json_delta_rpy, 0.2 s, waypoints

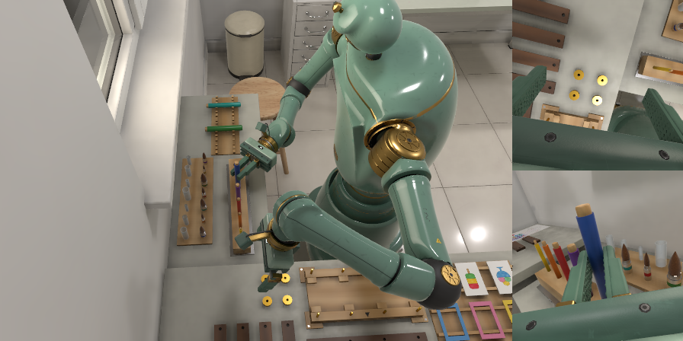R 488 110 855, 70 71 0, 71 -70 0, 15. L 445 443 982, 31 0 -95, 1 -100 0, 110. Base. Camera 483 788 1809, -4 -58 -81, -100 7 0

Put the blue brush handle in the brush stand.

{"right": {"position": {"x": 0.4, "y": 0.2, "z": -0.5}, "rotation": {"roll": 0.0, "pitch": -0.1, "yaw": 0.0}, "grip": 0.00}, "base": {"forward": 0.0, "left": 0.1, "turn_left": 0.0}}
